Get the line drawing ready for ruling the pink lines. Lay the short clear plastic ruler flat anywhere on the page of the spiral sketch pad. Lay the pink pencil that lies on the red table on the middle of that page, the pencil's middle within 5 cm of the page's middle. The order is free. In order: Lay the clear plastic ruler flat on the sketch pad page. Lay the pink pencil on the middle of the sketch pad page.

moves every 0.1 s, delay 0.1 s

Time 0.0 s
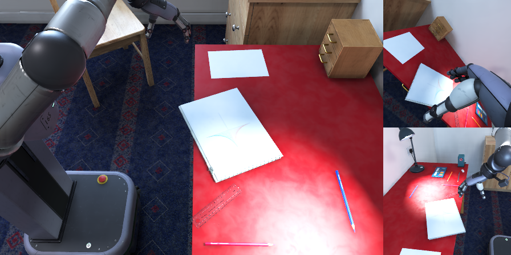C554 R486625417499600500600501498080t513490603i518589604m503590605r489590602e449581343

hold
Rm500499500
Ri498500500m500484499r500491501
Ri496500500m500463488r500464495
Ri496500500m501453468r502447473
Ri497500500m502465463r502457456
Rm501485473r502481464
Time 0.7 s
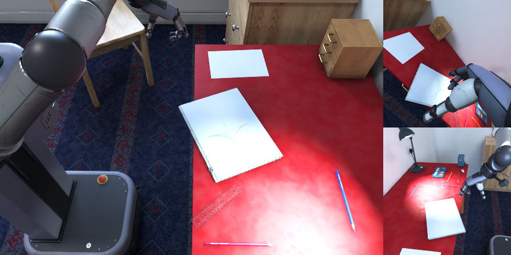C554 R486625417499600500600501498064t513490603i514589604m504544584r490543587e449581343

Rr501496482
Rm500499495r500499494
Rt500501500m500500496r500500495
R501501497500501500500t500508501i500492501
R502503492500502500500t500511498i500489497r500501498
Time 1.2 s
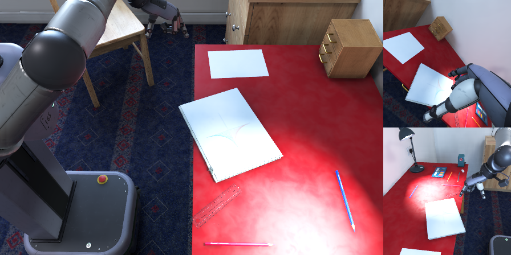C554 R486625417499600500600501498059t513490603i513588604m505537563r491533557e449581343

R505506484500504500500t500514492i500486490
R508509476500506500500t500513487i500488487
R512513466500509500500t500509489i500492490
R515517457500511500500t500506498i500495499r500500499
R518519451500513500500t500499499i500499499r501500500
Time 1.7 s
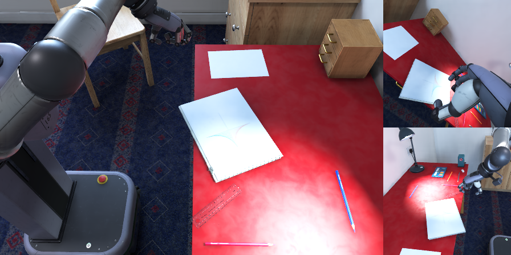C554 R490630407500600500599500489029t513510592i513568592m505537562r491534555e450581335

R519521447500514500500t500503499i501495498r500500499
R519522446500514500500t500511496i502488495m501500498r500500498
R518524445499514500500t500501498i500502500m501500500r500500501
R518525445499514500500r500500501
R519526445499514500500
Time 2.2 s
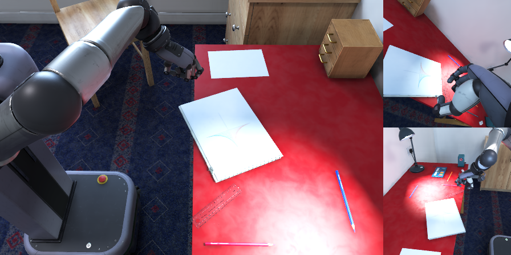C554 R497638387500600501596500472022t513515591i514563591m506537561r492534555e451583323

R519527446500514500500
R518528447500514500500
R517529447500514500500
R517530448499514500500
R518530449499514500500
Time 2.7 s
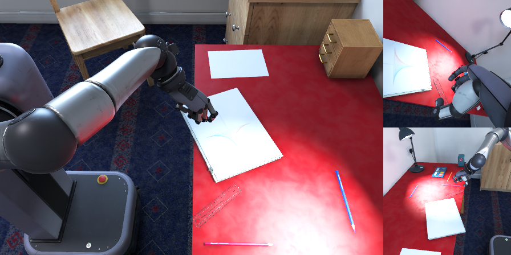C554 R505650365500600501588501453028t513511591i513568592m506537562r492534555e450588310

R518531450499515500500
R518534451500515500500
R518536452500514500500
R517539454500514500500e504523485
R516541456499514500500e505524487
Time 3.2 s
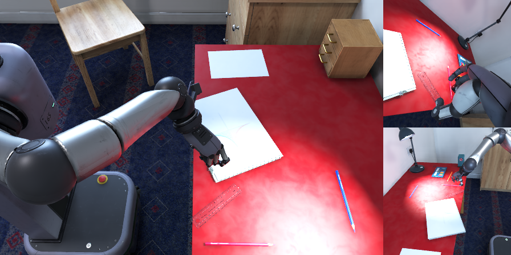C554 R512663344499600501577501436028t513511591i513568592m506537562r492534555e450595302

R513541463499513499500
R509539471499511499500
R505533481500509499500
R503525489500507500500
R502516494
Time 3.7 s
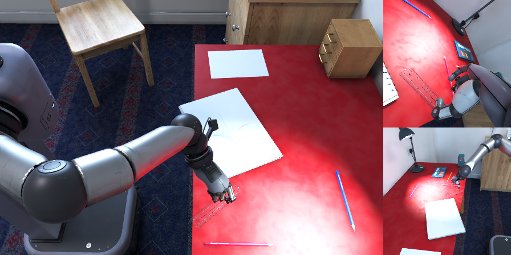C554 R517680330500600501565501424028t513511591i513568592m506537562r492534555e453605299

hold
hold
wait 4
R499499502
R499498502
hold
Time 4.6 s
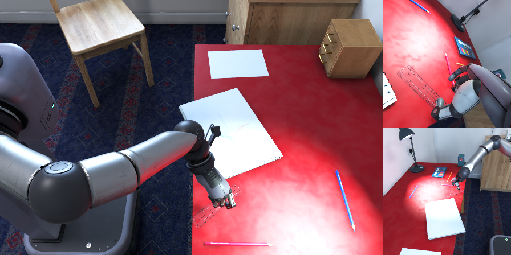C554 R517682330500600500564501423028t513511591i513568592m506537562r492534555e454606299

hold
R499499501
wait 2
R500504501
R500509501
R500515501
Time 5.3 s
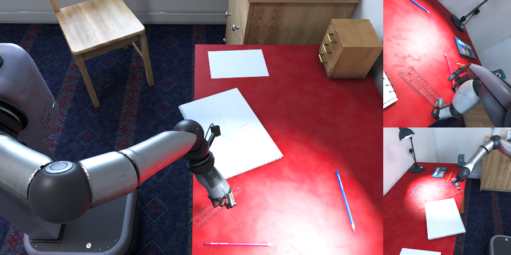C554 R517683330499600501564501423028t513511591i513568592m506537562r492534555e454606299

R500518500
R500520501500500499500
R499521501
R499519502
R499516502
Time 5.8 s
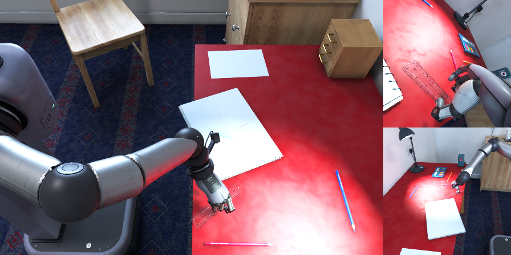C554 R518691330500600500563500423028t513511591i513568592m506537562r492534555e456609300

R500511502
hold
hold
hold
hold
hold
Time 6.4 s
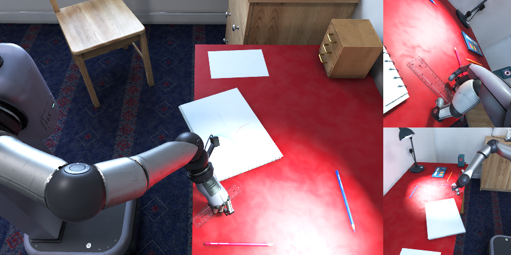C554 R518695330500600501564500423028t513511591i513568592m506537562r492534555e457611302

R499500501
hold
R499501500
hold
R499501500
R499501501
R499501501
R500501501
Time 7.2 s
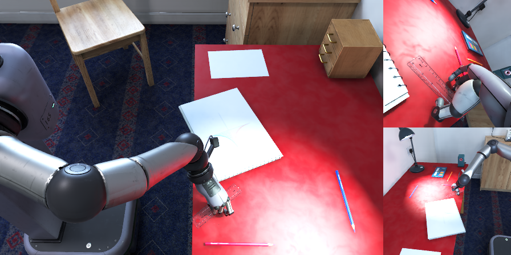C554 R518695330500600501564500423028t513511591i513568592m506537562r492534555e457612302

R500501501
hold
hold
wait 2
R499501501
R500502500
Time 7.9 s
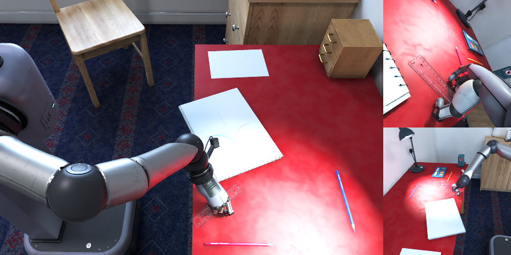C554 R518696330500600501563500423028t513511591i513568592m506537562r492534555e458612302

R500503500
R500503499
R500503500
hold
hold
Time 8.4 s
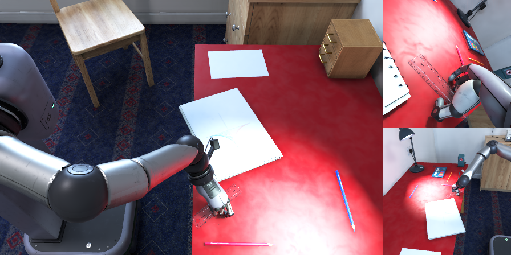C554 R518697330500600501563500423028t513511591i513567591m506537562r492534555e458613302

hold
Ri499500500
hold
hold
Rt500499500
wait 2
Rt500505500i500495500
hold
Ri501495500
R499500501t501503500i501495500
R499500501
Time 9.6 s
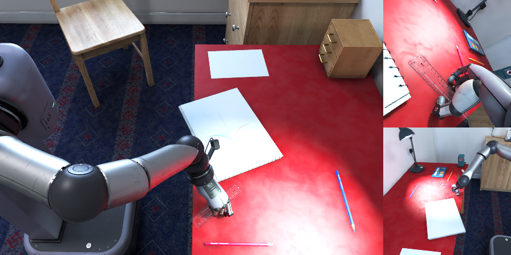C554 R518697330500600501563500423020t513516590i514562591m506537562r492534555e458613302

Ri500496501
Rt500496500i500496501
R499501501i500496501
R499501501i500495500
Ri501495500
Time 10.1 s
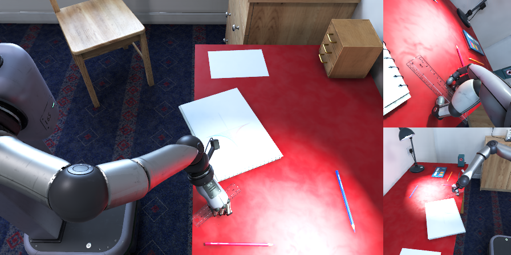C554 R518697330500600501563500423020t514514590i514556591m506537562r492534555e458613302

R499500501i501495500
Rt500502500i500499500
Rt500505500i500498499m500500498r500500498
R499501501t500505499m500500497
Ri501496498r500500497
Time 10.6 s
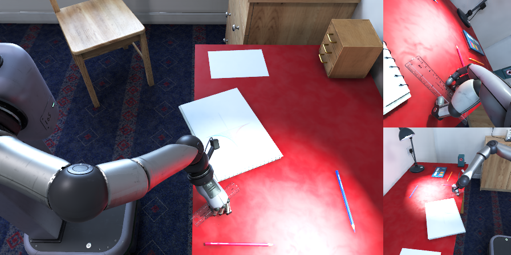C554 R518697330500600501564500423019t514514591i515555592m506537561r492534554e458613302

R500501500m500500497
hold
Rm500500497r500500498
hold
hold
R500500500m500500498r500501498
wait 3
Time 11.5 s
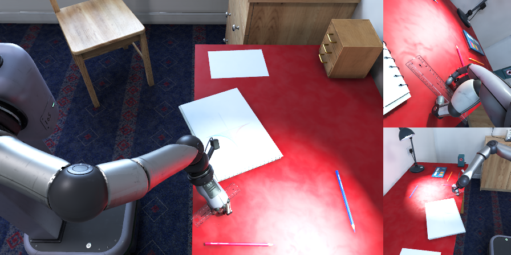C554 R518697330500600501564500423019t514515591i515556592m506537554r492535549e458613302

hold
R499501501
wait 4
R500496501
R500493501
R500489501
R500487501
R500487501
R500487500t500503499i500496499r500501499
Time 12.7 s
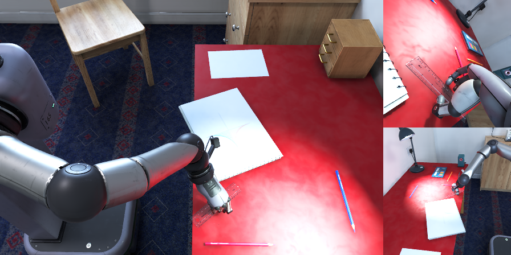C554 R518695330500600501563500423015t514517590i515552590m506537554r492535549e457611302

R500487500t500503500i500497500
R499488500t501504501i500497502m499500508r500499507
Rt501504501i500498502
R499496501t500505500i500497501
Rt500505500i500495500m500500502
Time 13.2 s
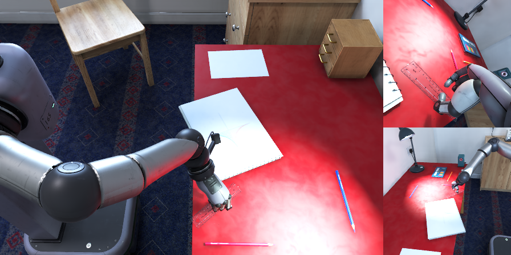C554 R518690330500600501563500423008t514522590i515548592m505537560r492534554e456609301

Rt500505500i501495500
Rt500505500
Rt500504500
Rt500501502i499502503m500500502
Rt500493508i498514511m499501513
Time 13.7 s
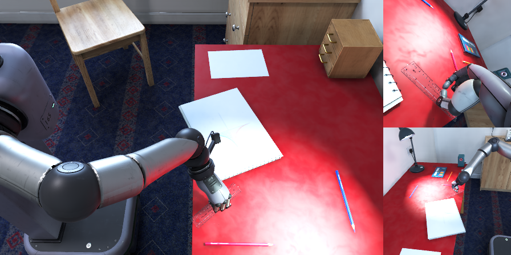C554 R518690330500600501563500423000t514529591i516543592m505536562r492534556e456609301

Rt500479514i498531514m499516533
Rt500466511i501537509m499537539
Rt500471505i503529502m501545528
Rt498481499i505516498m501534510
Rt498491498i504507498m501518501
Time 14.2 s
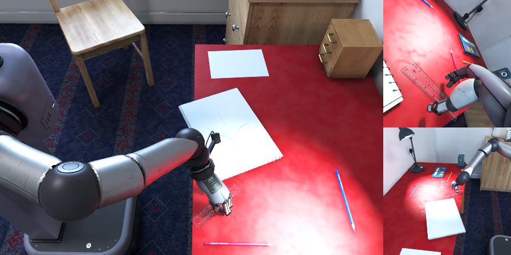C554 R518690330500600501564500423064t514498605i516582606m504568604r492534556e456609301

Rm501511499
hold
Rt500501501i500498501m500499500
Rt500510501i500488501m500488500
Rt500512501i500486501
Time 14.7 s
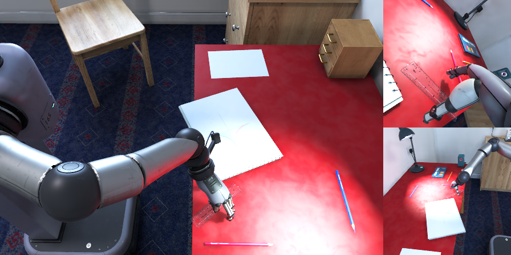C554 R518690330500600501564500423080t513489603i520589604m506588605r492534556e456609301

Rt500512501i500489500m500488500
Ri500491500m500488500
Rt500504499i500489500m500488500
Rt500503498i500490500m500488500
Rt500508499i500489499m500488500
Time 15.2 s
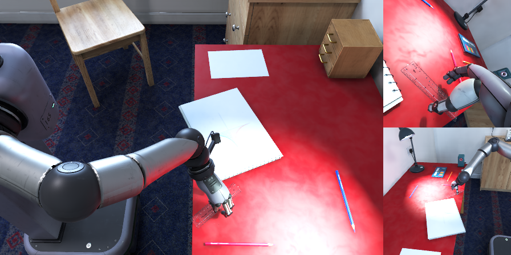C554 R518690330500600501564500423052t513504605i520569606m505568605r492534556e456609301

Rt500511500i500487500m500488500
Rt500512500i500487500m500489500
Rt500511500i500495500m500494500
Rt500511500i500495500m500496500
Rt500511500i500498500
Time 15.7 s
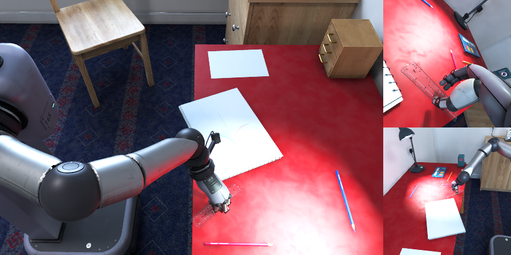C554 R518690330500600501564500423021t513518605i520552606m505552606r492534556e456609301

Rt500502499i500496499m500497499r500500499
Rt500499500i500499500m500499500r500499500
Rt500502500i500499500m500499500
Rt500507499i500498499m500498499r500500499
Rt500501500i500501500m500501500r500500499
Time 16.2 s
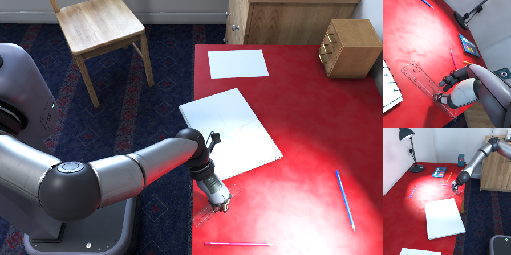C554 R518690330500600501564500423011t513526605i520549606m505549605r492533556e456609301

Rt500501500i500501500r500501500
Rt500501500r500500501
hold
R499500502t500501500
R500500502
hold
R500500502500499500500
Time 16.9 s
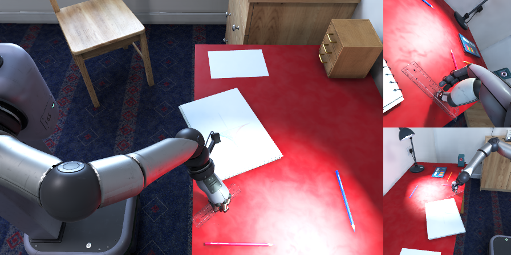C554 R518690330500600501564500423008t513529604i520549605m505550605r492534556e456609301

R500500502
R500500502
hold
R500500501
R500500501
R500500502
R500500502500499500500
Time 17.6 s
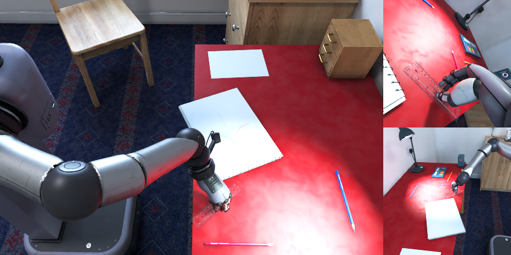C554 R518691330500600501564501423008t513529604i520549605m505550605r492534556e457609301

hold
R500500502
hold
R500500502
R500500502
R500500503499499500500
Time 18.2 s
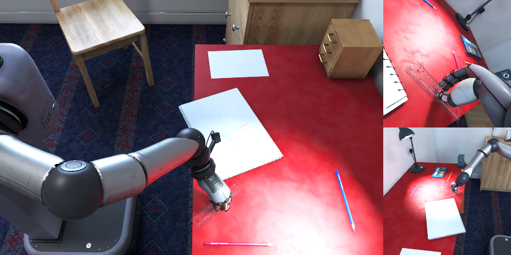C554 R519691331500600501565501424008t513529604i520549605m505550605r492534556e457609302

hold
hold
hold
R500500501
hold
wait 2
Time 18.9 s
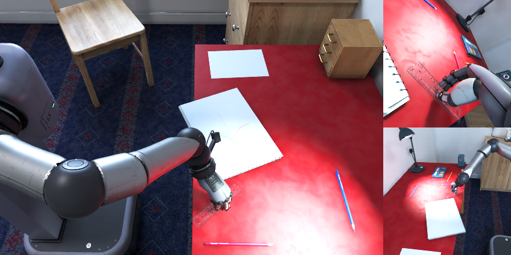C554 R519692331500600500566500424008t513529604i520549605m505550605r492534556e457610302

hold
R499500501
R499501501
R499503501
R500504501
R500504501
R499503501
R499502501
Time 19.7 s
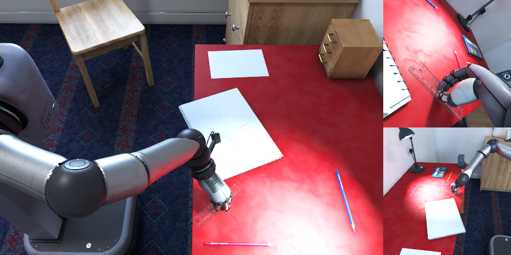C554 R519693331500600500566500424008t513529604i520549605m505550605r492534556e458610303

R499502501
hold
R499501501
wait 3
R498501500
R497501500500501500500
R495501499i501501500
R493501498500503500500
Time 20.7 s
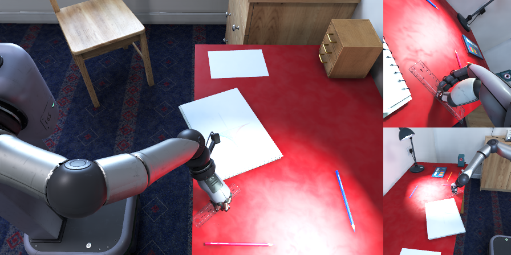C554 R519693332500600500565500424008t513529604i520549605m505550605r492534556e458610303

R492501497500503500500
R491500496500504500500
R491500496500504500500
R491501496500504500500i499500500
R491501496500504500500
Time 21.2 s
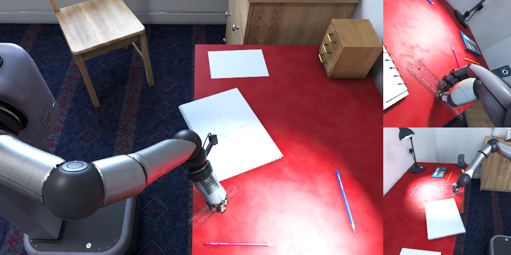C554 R516693330501600500562500422008t513529604i521550605m505549605r492534556e457610302

R491500496500504500500
R490500496500504501500i500499501
R490500496500504501500
R490501497500504500500
R490501497500504500500
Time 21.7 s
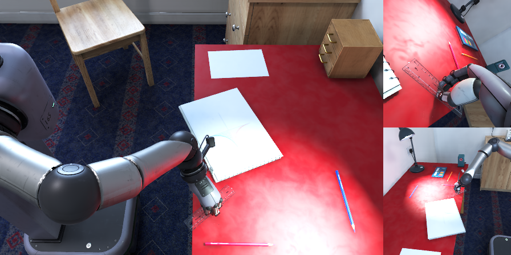C554 R513693329500600500558500419008t513529604i520549606m505550605r492534556e456609300

R490501496500504500500i500501500
R491501496500504501500
R491501496500504501500i500502500
R492500497i500501500
R494500498500502500500
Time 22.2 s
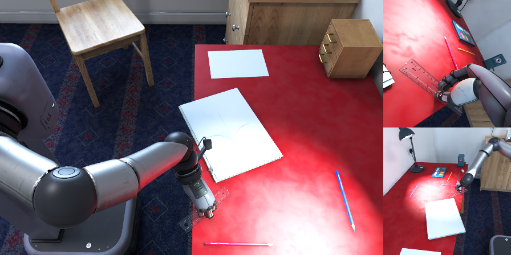C554 R509693327501600500554500416008t513529604i520549606m505550605r492534556e455609298

R495500499500502500500
Ri500500499
R498501500
hold
hold
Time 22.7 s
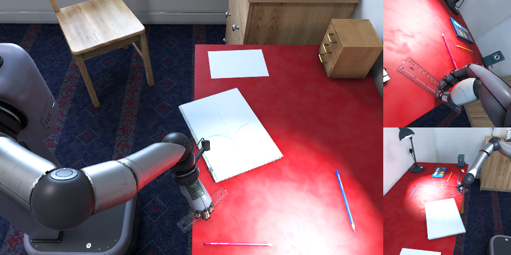C554 R508693326500600500551500414008t513529604i520550605m505549605r492534556e454609298

Rt500501500m500499500
R499500500500499500500t500506498i499499499m500498499r500500498
R498500500500497500500t500507498i499498500m500497499
R497500500500496501500r500500497
R496500500499495501500i500499500
R495500500499494501500t500494502i501502501m500503501r500500502
R495500500499494501500
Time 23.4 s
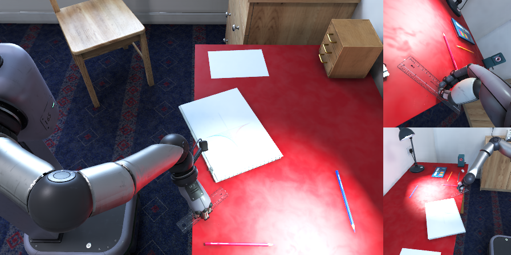C554 R507693326500600500555500417000t513535602i519548604m505546604r492534553e453608297

R495500500500494501500
R495501500500494501500i501502501
R495501500500494501500
R495501500499494501500i500502501
R496501500499495501500
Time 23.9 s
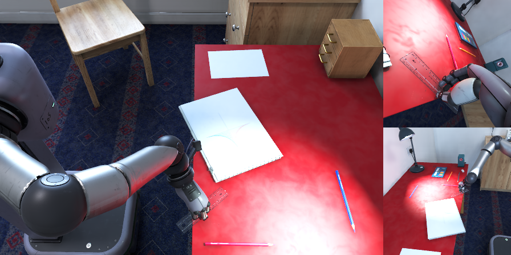C554 R505693326499600499562500422008t513529605i521550606m505549605r492534555e452607295

R496501500499496501500
hold
hold
Ri500500499
hold
hold
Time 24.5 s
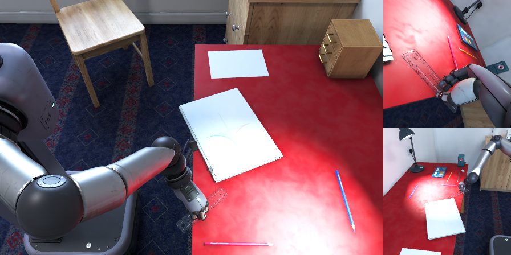C554 R504693326498600498566500425008t513529605i520550605m505549605r492534555e451607294

R499498500t500498500i500502500m500502500
R498495499t500490500i500511500m500511500
R496492496501500500500t500483500i501520500m500517501
R493491493501500499500i499515500m500514500
R490492490i499507500m500508500
R488494488
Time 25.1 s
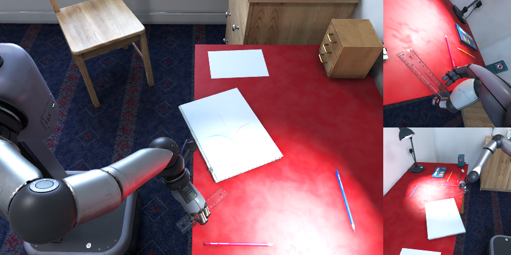C554 R503691324498600499566501425040t513514605i520568605m505565605r492534555e449606292

R488496488i500499500
R488498488
R488499488501500499500
R487500488
R487502488
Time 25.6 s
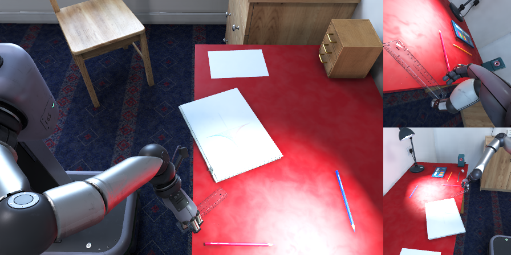C554 R498690319499600500566500425043t513511605i520567605m505567605r492534555e444605287

R488502489
R490503491
R493503494
R495502496
hold
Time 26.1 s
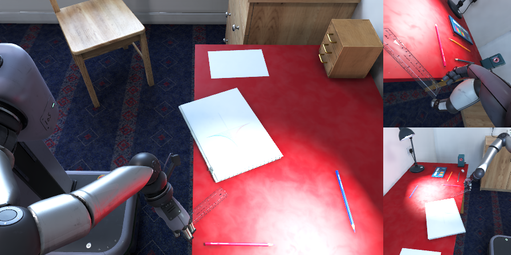C554 R494691315500600501566501425043t513511605i520567605m505567605r492534555e439606282

hold
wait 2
R500501501
R500503501
R500505501500499499500
R500506501
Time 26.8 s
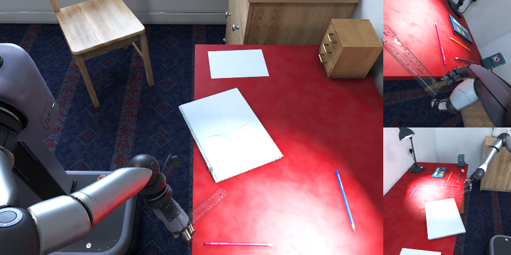C554 R493692314500600501566501425043t513511605i520567605m505567605r492534555e439607282

R500507501
R500507501500500500500
R500506502
R500504503
R498503504
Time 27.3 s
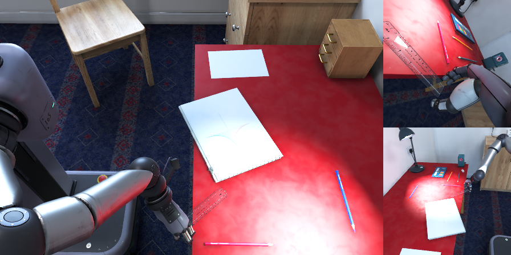C554 R494695314500600501566500425043t513511605i520567605m505567605r492534555e440608282

R497501505500501500500
R496501505500502500500
R495500506500504500500
R495499506500504500500
R496499506500505500500
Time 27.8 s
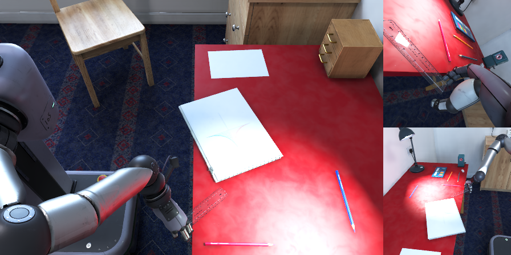C554 R492696316500600501564500423043t513511605i520567605m505567605r492534555e441608283

R497499506500505500500
R497499506500505500500
R496499505500504500500
R496499506500504500500
R496500506500504500500
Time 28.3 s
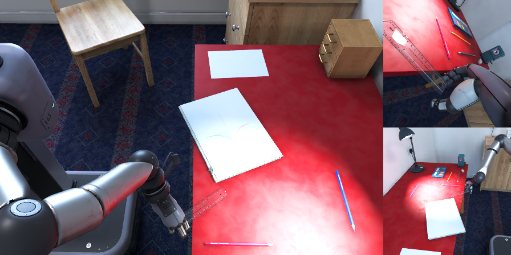C554 R491696318500600501559500419043t513511605i520567605m505567605r492534555e443608285

R496500507500504500500
R496500506499504500500
R496499506500505500500
R497499506500505500500
R497499506500505500500
